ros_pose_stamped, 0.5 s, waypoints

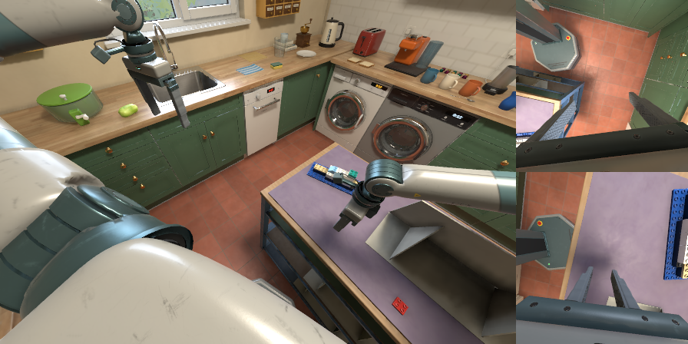R 480 -85 948, 0 0 -100, 97 -24 0, 44. L 400 544 1204, 0 0 -100, 0 100 0, 128. Base. Camera 121 42 1527, 54 32 -78, 51 -86 0
right_pose: {position: {x: 0.4797, y: -0.0851, z: 0.9478}, orientation: {x: 0.787, y: 0.617, z: 0.003, w: 0.000}}
right_gripper: {position: 0.0436}
left_pose: {position: {x: 0.4000, y: 0.5437, z: 1.2037}, orientation: {x: 0.001, y: -1.000, z: 0.002, w: 0.001}}
left_gripper: {position: 0.1280}
base: {forward: 0.0000, left: 0.0000, turn_left: 0.000}

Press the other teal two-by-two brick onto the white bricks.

right_pose: {position: {x: 0.4106, y: -0.1909, z: 0.9336}, orientation: {x: 0.808, y: 0.589, z: -0.002, w: -0.001}}
left_pose: {position: {x: 0.3999, y: 0.5435, z: 1.2039}, orientation: {x: 0.001, y: -1.000, z: 0.000, w: 0.001}}
base: {forward: 0.0000, left: -0.0001, turn_left: 0.000}
